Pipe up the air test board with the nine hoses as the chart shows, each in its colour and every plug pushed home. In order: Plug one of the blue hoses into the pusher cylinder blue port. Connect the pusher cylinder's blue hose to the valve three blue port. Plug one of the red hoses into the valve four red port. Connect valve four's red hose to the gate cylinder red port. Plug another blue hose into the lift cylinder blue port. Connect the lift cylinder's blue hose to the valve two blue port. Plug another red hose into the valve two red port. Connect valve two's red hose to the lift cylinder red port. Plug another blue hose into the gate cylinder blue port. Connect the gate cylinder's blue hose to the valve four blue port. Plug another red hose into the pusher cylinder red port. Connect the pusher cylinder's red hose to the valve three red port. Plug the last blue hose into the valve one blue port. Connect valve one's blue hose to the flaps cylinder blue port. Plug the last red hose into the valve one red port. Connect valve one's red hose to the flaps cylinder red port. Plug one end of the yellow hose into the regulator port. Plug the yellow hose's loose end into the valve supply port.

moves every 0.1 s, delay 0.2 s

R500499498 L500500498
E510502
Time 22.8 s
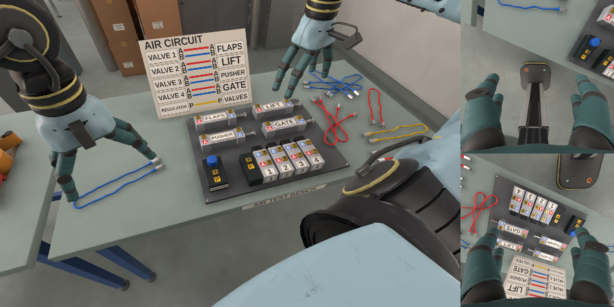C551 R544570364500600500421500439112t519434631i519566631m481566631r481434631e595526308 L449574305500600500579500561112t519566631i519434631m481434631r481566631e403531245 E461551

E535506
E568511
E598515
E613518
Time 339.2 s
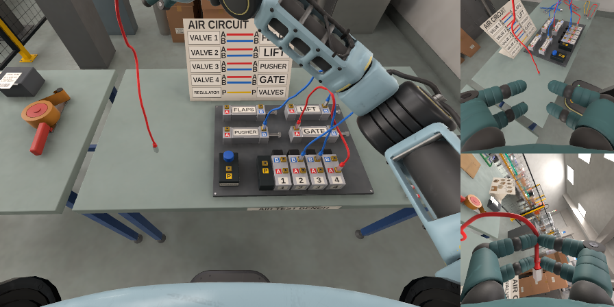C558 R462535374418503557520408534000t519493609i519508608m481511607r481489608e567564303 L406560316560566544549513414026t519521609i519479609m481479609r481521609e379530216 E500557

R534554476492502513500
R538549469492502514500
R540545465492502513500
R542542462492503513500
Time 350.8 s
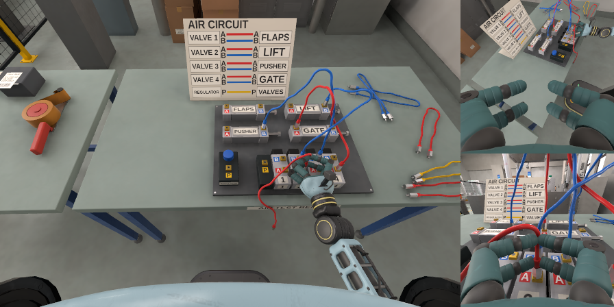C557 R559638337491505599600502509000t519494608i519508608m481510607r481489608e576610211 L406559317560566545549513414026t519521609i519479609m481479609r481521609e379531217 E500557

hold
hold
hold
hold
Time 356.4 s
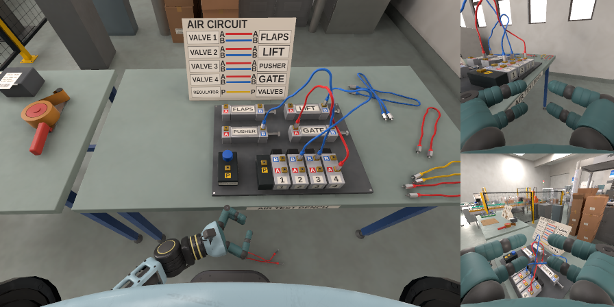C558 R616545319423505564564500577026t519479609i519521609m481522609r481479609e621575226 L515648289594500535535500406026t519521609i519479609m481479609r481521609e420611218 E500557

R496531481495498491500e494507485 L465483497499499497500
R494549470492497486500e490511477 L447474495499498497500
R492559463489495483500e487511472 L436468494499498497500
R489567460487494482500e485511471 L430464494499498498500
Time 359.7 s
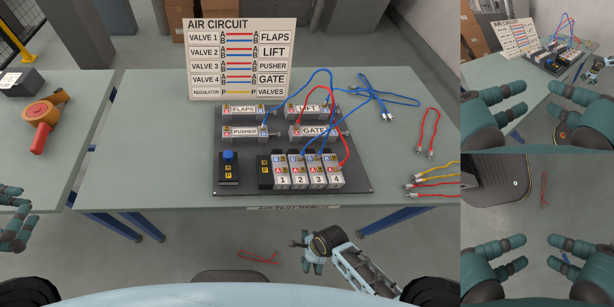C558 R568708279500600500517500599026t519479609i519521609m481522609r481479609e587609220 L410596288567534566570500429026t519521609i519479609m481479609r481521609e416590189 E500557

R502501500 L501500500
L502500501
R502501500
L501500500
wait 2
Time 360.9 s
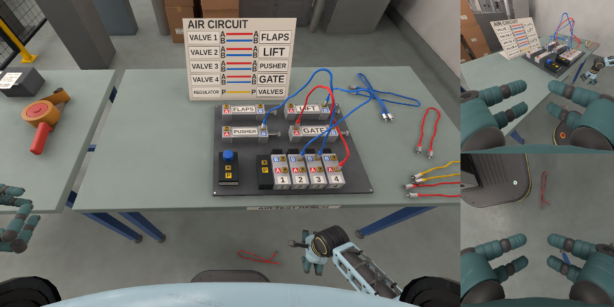C558 R569709279500600500517500599026t519479609i519521609m481522609r481479609e588609220 L410597288567534566570500429026t519521609i519479609m481479609r481521609e416590189 E500557

R500517500e500518499 L501517500e500518500
R500521500e500521500 L500521500e500522500
R500525501e500524500 L500525500e500524500
R500528501e499526501 L500529500e500526500
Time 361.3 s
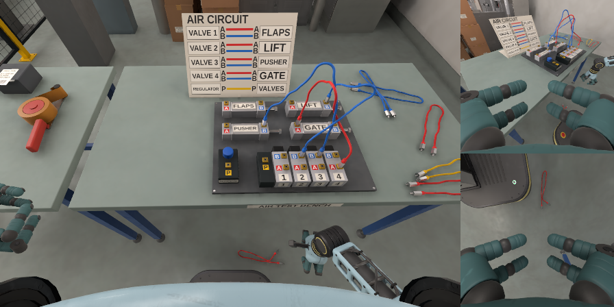C558 R569709279500600500517500599026t519479609i519521609m481522609r481479609e587608220 L410596288567534566570500429026t519521609i519479609m481479609r481521609e416589189 E500557

R500532500e498528502 L500532500e501527500
R500531500e498528501 L500531500e501527500
R501529500e499527501 L500529500e501527500
R501526500e500526500 L501526500e500526500
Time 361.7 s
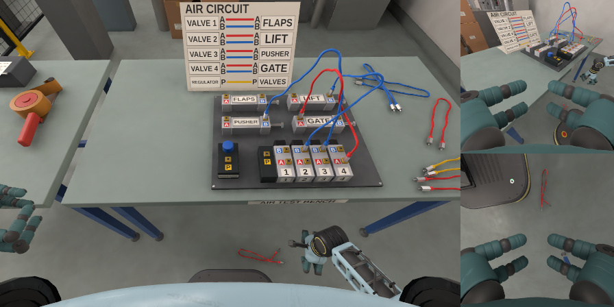C558 R569710279500600500517500599026t519479609i519521609m481522609r481479609e587608220 L410598288567534566570500429026t519521609i519479609m481479609r481521609e416589189 E500557

R500526500e501526499 L501525500e500526500
R500526500e501526499 L501525500e500527500
R500526500e500526499 L500526500e500527500
R501527500e500526500 L500527500e500527500
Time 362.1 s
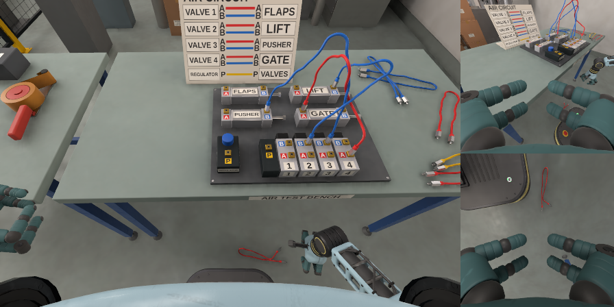C558 R569710279500600500517500599026t519479609i519521609m481522609r481479609e587609221 L410598288567534566570500429026t519521609i519479609m481479609r481521609e416589189 E500557

R500526500e500526499 L500526500e500526500
R500527500e500526500 L500526500e500526500
R500526500e500526499 L500525500e500526500
R500525500e501526499 L500525500e500526500
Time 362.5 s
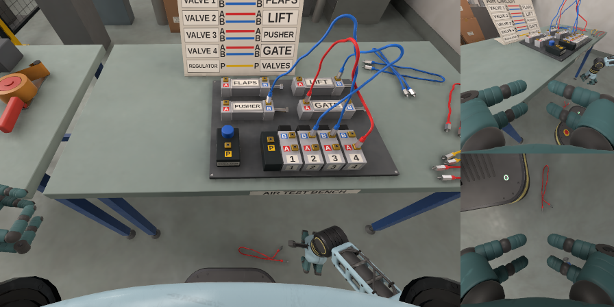C558 R569710279500600500517500599026t519479609i519521609m481522609r481479609e587609221 L410598288567534566571500429026t519521609i519479609m481479609r481521609e417589189 E500557

R500526500e501526499 L501526500e500527500
R500526500e501526499 L501526500e500527500
R501528500e500527500 L501527500e500527500
R501527500e500527499 L500527500e500527500
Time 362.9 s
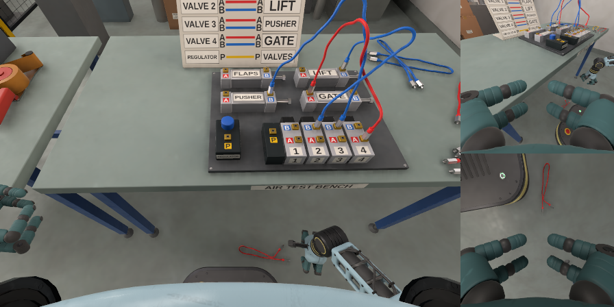C558 R569710279500600500517500599026t519479609i519521609m481522609r481479609e587609221 L410598288567534566570500429026t519521609i519479609m481479609r481521609e416589189 E500557

R500528500e500527500 L500528500e500527500
R500527500e500526499 L500527500e500527500
R500526500e500526499 L500526500e500526500
R500526500e500526500 L500526500e500526500
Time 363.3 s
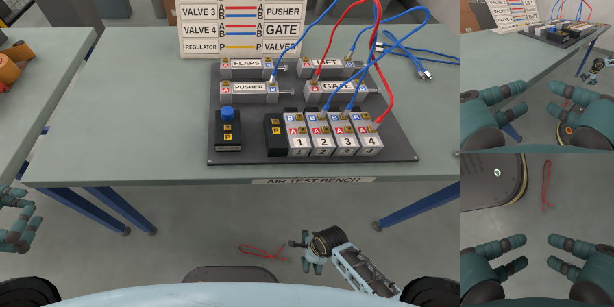C558 R569710279500600500517500599026t519479609i519521609m481522609r481479609e587609221 L410598288567534566570500429026t519521609i519479609m481479609r481521609e416589189 E500557

R500526500e500526500 L500526500e500526500
R500525500e501526499 L500525500e500526500
R500526500e500526499 L501525500e500526500
R500527500e500526500 L501526500e500526500
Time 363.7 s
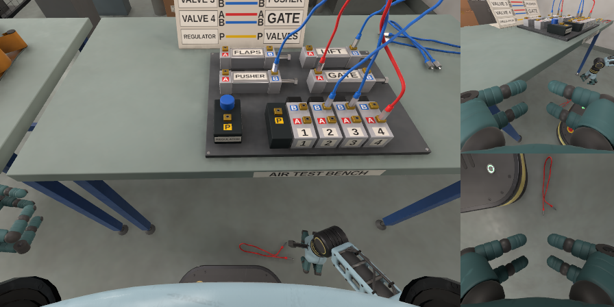C558 R569711279500600500517500599026t519479609i519521609m481522609r481479609e587609221 L410598288567534566570500429026t519521609i519479609m481479609r481521609e416589189 E500557

R500526500e500526500 L500526500e500526500
R500526500e501526500 L500526500e500526500
R500525500e501526499 L500525500e500526500
R500527500e500526500 L500527500e500526500
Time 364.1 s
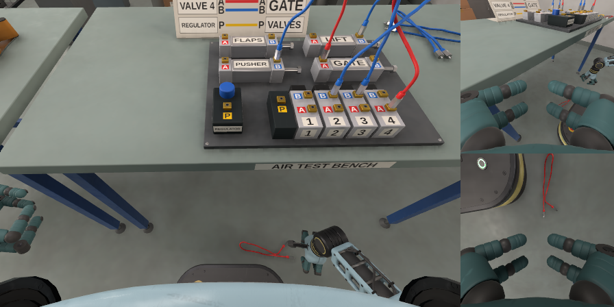C558 R569710279500600500517500599026t519479609i519521609m481522609r481479609e587609221 L410598288567534566570500429026t519521609i519479609m481479609r481521609e416589189 E500557

R501526500e500526500 L500526500e500526500
R500527500e500526500 L500526500e500526500
R500526500e500526499 L501525500e500526500
R500527500e500526499 L501526500e500526500
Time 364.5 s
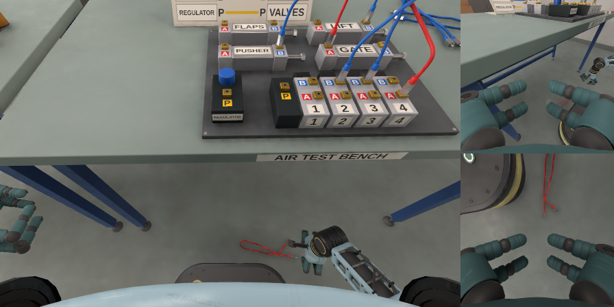C558 R569710279500600500517500599026t519479609i519521609m481522609r481479609e587609221 L410598288567534566570500429026t519521609i519479609m481479609r481521609e416589189 E500557

R500526500e500526499 L501526500e500526500
R500526500e500526499 L500526500e500526500
R500525500e501526499 L500525500e500526500
R500524500e501525499 L500524500e499526500
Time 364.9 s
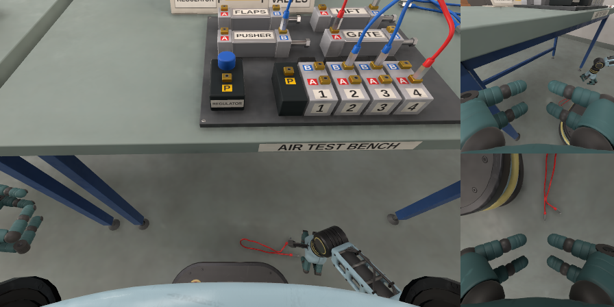C558 R569710279500600500517500599026t519479609i519521609m481522609r481479609e587609221 L410598288567534566570500429026t519521609i519479609m481479609r481521609e416589189 E500557

R500521500e502524498 L500521500e499525500
R500518500e502521497 L500517500e499522500
R500513500e502516498 L500513500e499517500
R500509500e501510499 L501509500e500510500
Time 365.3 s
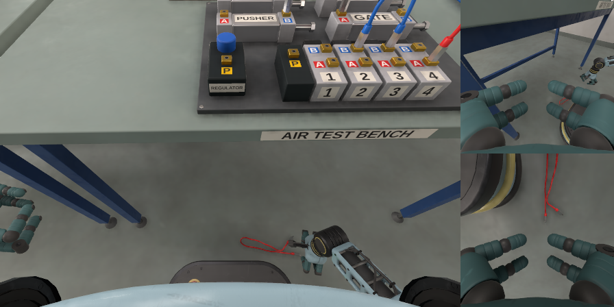C558 R569709279500600500517500599026t519479609i519521609m481522609r481479609e587609220 L410597288567534566571500429026t519521609i519479609m481479609r481521609e416589189 E500557

hold
hold
L500501500
R500501500
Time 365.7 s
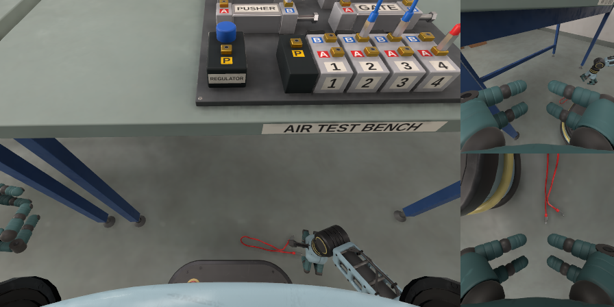C558 R569708279500600500517500599026t519479609i519521609m481522609r481479609e588609220 L410596288567534566570500429026t519521609i519479609m481479609r481521609e416590189 E500557

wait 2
R500502500 L500502500
R500506500e500506500 L500506500e500506500
R500512500e500513499 L500512500e500513500
R500520500e501520499 L501520500e500521500
R500527500e500525500 L501526500e501525500
